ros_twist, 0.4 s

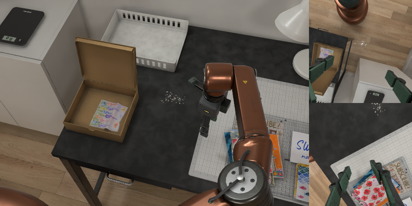R 667 -398 883, 0 0 -100, 97 -24 0, 59. L 520 280 1182, 0 0 -100, 0 100 0, 138. Camera 59 -431 1926, 52 19 -83, 28 -96 -5

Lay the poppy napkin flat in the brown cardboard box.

right_twist: {linear: {x: -0.007, y: -0.195, z: 0.000}, angular: {x: 0.00, y: 0.01, z: 0.71}}
right_gripper: {position: 0.059}
left_twist: {linear: {x: 0.000, y: 0.000, z: 0.000}, angular: {x: 0.00, y: 0.00, z: 0.00}}
left_gripper: {position: 0.138}
